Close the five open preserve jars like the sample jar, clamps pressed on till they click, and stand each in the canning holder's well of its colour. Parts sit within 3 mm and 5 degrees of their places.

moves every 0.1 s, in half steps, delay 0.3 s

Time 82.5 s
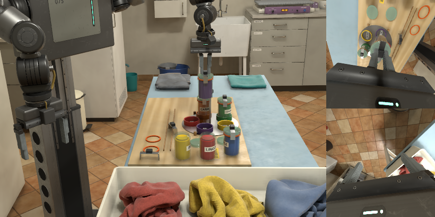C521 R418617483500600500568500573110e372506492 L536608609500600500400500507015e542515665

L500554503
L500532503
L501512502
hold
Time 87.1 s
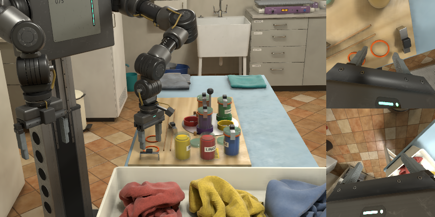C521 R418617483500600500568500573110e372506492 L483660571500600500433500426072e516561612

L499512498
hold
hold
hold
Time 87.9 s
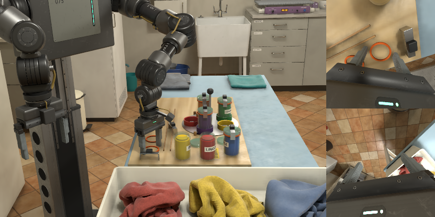C521 R418617483500600500568500573110e372506492 L483665572500600500433500426072e515564612

L500492500
L500482500500500500492
L503458498
L509432495
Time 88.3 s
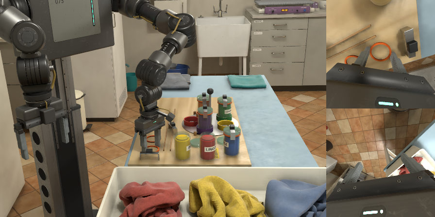C521 R418617483500600500568500573110e372506492 L483665572500600501433500426059e515564612

L524410491
L543404486500500500500
L568414479
L587432471
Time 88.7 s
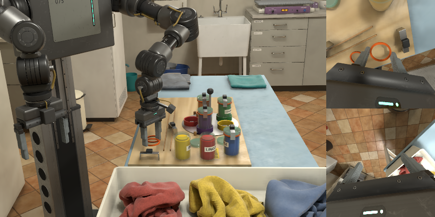C521 R418617483500600500568500573110e372506492 L485655571500600500433500426059e518559613

L601452466
L610470461e505468503
L614486460e497480493
L610494458499498498500e487492480
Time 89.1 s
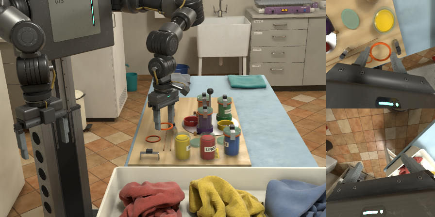C521 R418617483500600500568500573110e372506492 L499639566500600500433500426059e523546615

L602500462e478502476
L587510468e472512471
L564518477
L538520487
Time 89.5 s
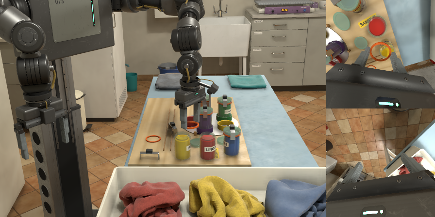C521 R418617483500600500568500573110e372506492 L521636558500600500434500425059e522542614

L516518495
hold
hold
hold
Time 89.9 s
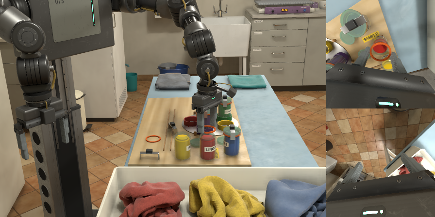C521 R418617483500600500568500573110e372506492 L532639554500600500434500425059e517545609

hold
L501506502
L500514503
L500522503
L498524501
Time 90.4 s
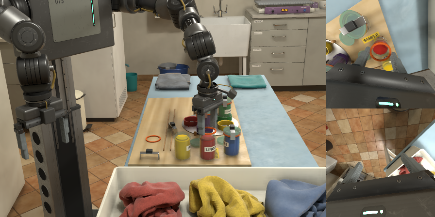C521 R418617483500600500568500573110e372506492 L533640554500600500434500425059e516546609

L500522500
L500514500500500500514
L500506500
hold
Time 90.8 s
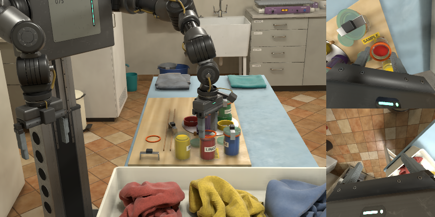C521 R418617483500600500568500573110e372506492 L533644554500600500434500425059e516548608

hold
L500498500
L500488500
L501476502
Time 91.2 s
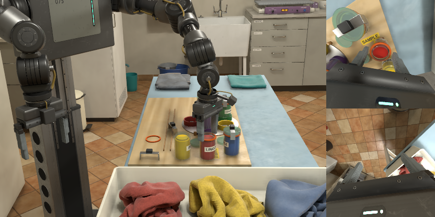C521 R418617483500600500568500573110e372506492 L533645554500600500434500425072e515550608

L506462511
L516456523500502500500
L533468548500504500500
L548488569
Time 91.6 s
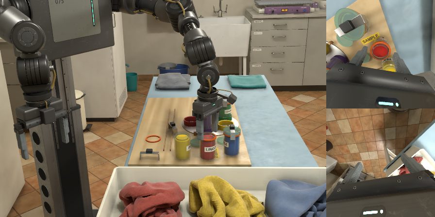C521 R418617483500600500568500573110e372506492 L533643554500600500434500425073e516548608

L559514586500506503500
L561532589500508503500
L556554586500508500500
L545568572500506500500
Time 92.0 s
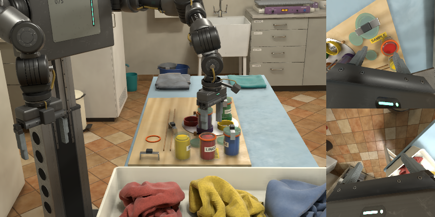C521 R418617483500600500568500573110e372506492 L539637563501600500433501426073e524543617

L529574549500506500500
L518568526
L507552512
L501534504
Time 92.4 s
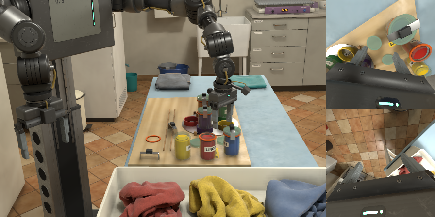C521 R418617483500600500568500573110e372506492 L550647579500600500429500430073e533547630

L500516500
hold
hold
hold
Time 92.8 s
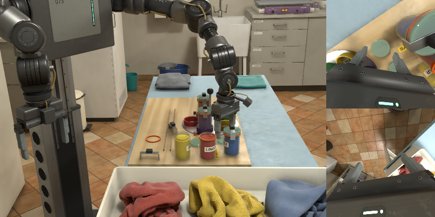C521 R418617483500600500568500573110e372506492 L552658583500600500428500431073e532555631

L500508500
L501516502
L500522503
L501524502
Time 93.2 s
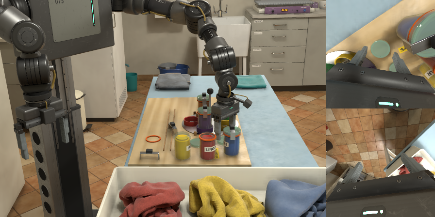C521 R418617483500600500568500573110e372506492 L552659583500600500428500431073e532555631

L500520500
L500512500
L497506500
hold
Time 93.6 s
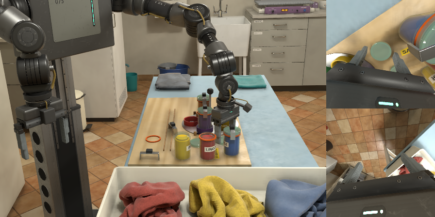C521 R418617483500600500568500573110e372506492 L552663583500600500428500431073e531558630

hold
L501500502500500500479
hold
hold
hold
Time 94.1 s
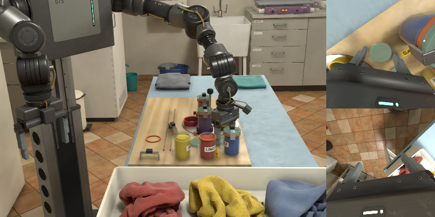C521 R418617483500600500568500573110e372506492 L552665583500600500428500431073e530560630

L500498500
L500488500
L499474498500502500500
L493452495500502500490
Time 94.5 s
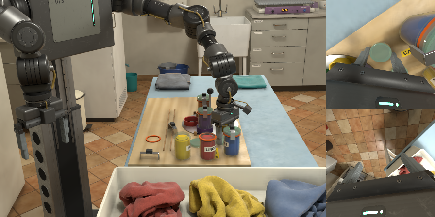C521 R418617483500600500568500573110e372506492 L552665583500600500428500431059e530560630

L484434490500504500500
L468422479500506500500
L451420465500508500500
L440428448501510502500e485446466
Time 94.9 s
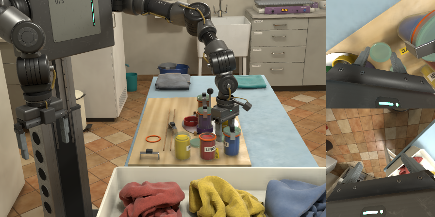C521 R418617483500600500568500573110e372506492 L552660583500600500427500431059e532556631

L439442433501510502500
L445454418503508500500
L456468413500508500500
L469482420500506500500
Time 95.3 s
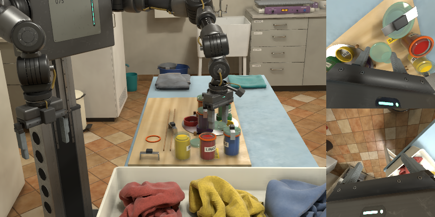C521 R418617483500600500568500573110e372506492 L543645576500600499424500435059e532545629

L480496437500504500500
L490508459
L497514480499502498500
hold
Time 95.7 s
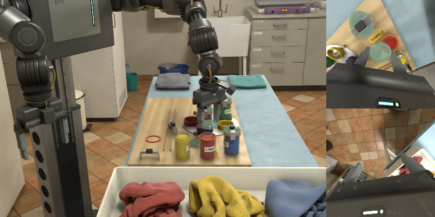C521 R418617483500600500568500573110e372506492 L534638560500600500420500439059e522542615

hold
L500500500
hold
hold
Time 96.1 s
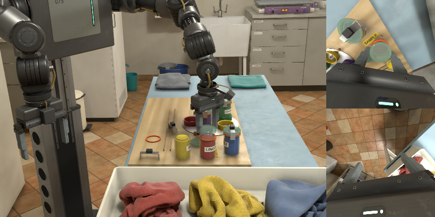C521 R418617483500600500568500573110e372506492 L533639554500600500420500441059e516545608

L500506500
L501512502
L501516502
L500518500
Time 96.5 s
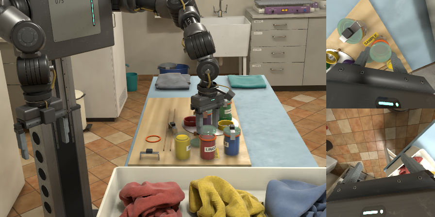C521 R418617483500600500568500573110e372506492 L533640554500600500420500440059e516545608

L500516500
L500512500500500500515
L500504500500500500513
hold
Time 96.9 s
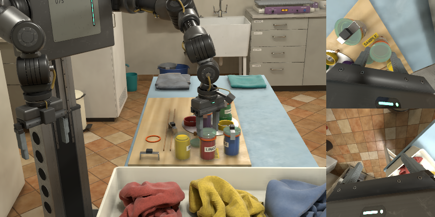C521 R418617483500600500568500573110e372506492 L533643554500600500420500440059e516547608

hold
hold
L500490500
L498478501
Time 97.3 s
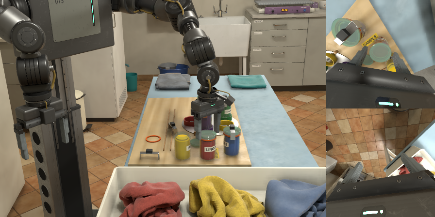C521 R418617483500600500568500573110e372506492 L533644554500600500420500441072e515548607

L493468513500502500500
L485468530500504500500
L474478554500506500500
L463494576500510500460
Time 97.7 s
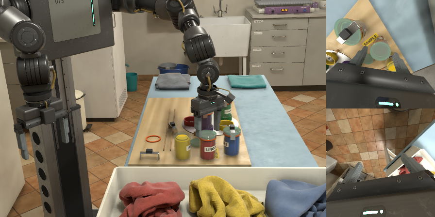C521 R418617483500600500568500573110e372506492 L532641554500600500420500441072e516547608

L456508592500514500460
L451516598501518502460
L448520601500518503465e545502569
L448520601501520502500e536502564
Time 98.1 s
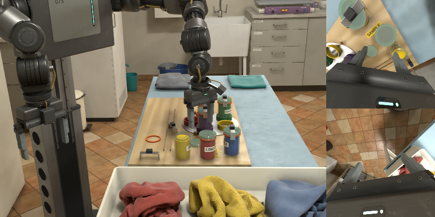C521 R418617483500600500568500573110e372506492 L527638566501600500416501445070e526541618

L448522601501520502500e530508560
L449524600501518502500e526514558
L452526597501516502500e521520552
L453528592501516502500e516524546
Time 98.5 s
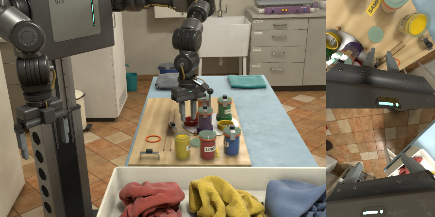C521 R418617483500600500568500573110e372506492 L517642586501600500410501457028e535541633

L460532575501512502500e511524532
L469532558500508500500
L482528535500504500500
L491520517
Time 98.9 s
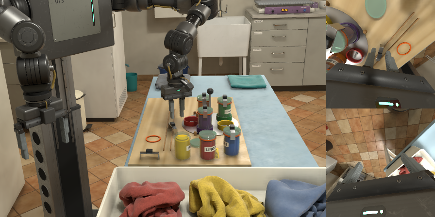C521 R418617483500600500568500573110e372506492 L507647605500600500406500467028e539544644

L498512507501502502500
hold
hold
hold
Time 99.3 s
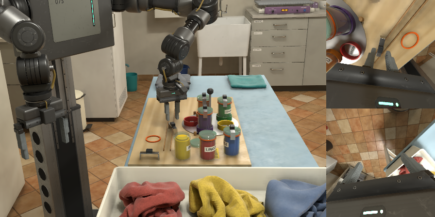C521 R418617483500600500568500573110e372506492 L504652611500600500405500470028e540549647

L500508497
L500516497
L502524499
L502524499499498498500
L500520500
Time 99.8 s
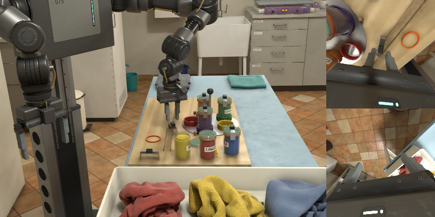C521 R418617483500600500568500573110e372506492 L504653611500600500404500470028e540550647

L498512501500500500500
L500506500
hold
hold
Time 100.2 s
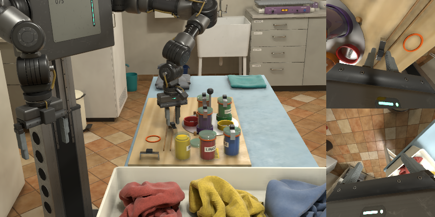C521 R418617483500600500568500573110e372506492 L504657611500600500405500470028e539553647

L500500500500500500479
hold
hold
hold
hold
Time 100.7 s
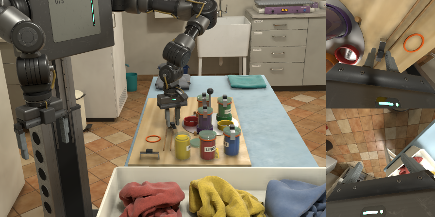C521 R418617483500600500568500573110e372506492 L504658611500600500405500470028e539554647

hold
L500498500
L500488500
L500476497
L507458487
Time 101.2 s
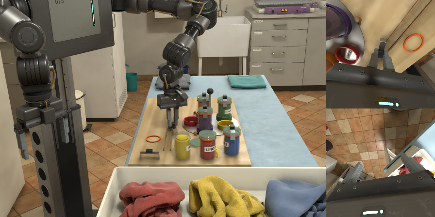C521 R418617483500600500568500573110e372506492 L504658611500600500405500470015e539554647

L515442470500502500500
L527434448
L537440427500504500500
L544446414500504500500e485450453
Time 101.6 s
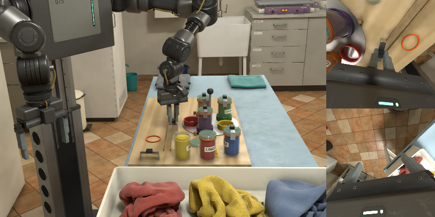C521 R418617483500600500568500573110e372506492 L505652609500600500405500470015e540551647

L546454410500504500500
L547458406500504500500
L548464403499506498500
L547468406499506498500
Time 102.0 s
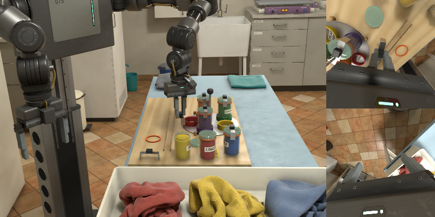C521 R418617483500600500568500573110e372506492 L512641594500600500404500473015e538541641

L549472407
L549476407500504500500
L546480410
L539490420499504498500
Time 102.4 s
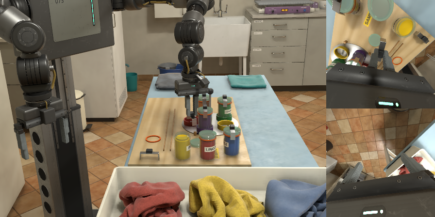C521 R418617483500600500568500573110e372506492 L522634575500600500403500476015e533535630

L531498437
L521508463
L513512482
L506510495
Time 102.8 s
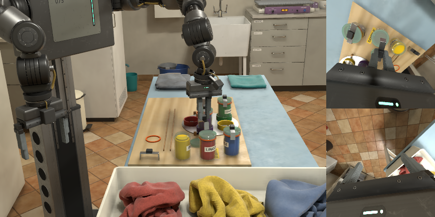C521 R418617483500600500568500573110e372506492 L531630558499600500402499478015e523535615

hold
L500502500
hold
hold
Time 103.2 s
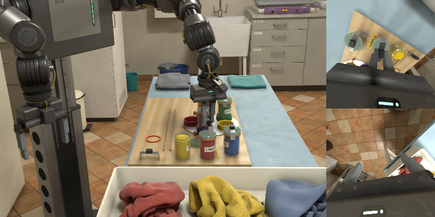C521 R418617483500600500568500573110e372506492 L533632554500600500402500479015e518538609

L500506500
L499514498
L497522500
L498524501
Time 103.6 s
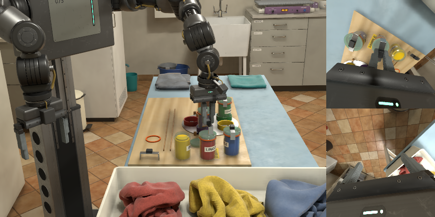C521 R418617483500600500568500573110e372506492 L533632554500600500402500479015e517538609

L501526502
L501526502
L500524500
L500520500
